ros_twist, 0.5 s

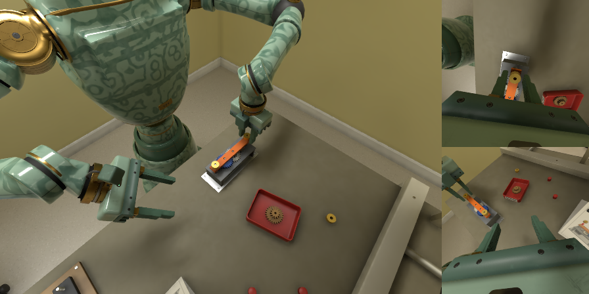R 484 -224 175, 51 58 -64, 75 -66 0, 66. L 470 77 94, 1 1 -100, 100 -3 1, 32. Base. Camera 677 -265 588, -39 42 -82, 73 68 0

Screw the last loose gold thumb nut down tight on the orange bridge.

right_twist: {linear: {x: 0.000, y: 0.000, z: 0.000}, angular: {x: 0.00, y: 0.00, z: 0.00}}
right_gripper: {position: 0.066}
left_twist: {linear: {x: 0.001, y: 0.000, z: 0.000}, angular: {x: -0.01, y: -0.01, z: 0.66}}
left_gripper: {position: 0.021}
cmd_vel: {linear: {x: 0.000, y: 0.000}, angular: {z: 0.000}}
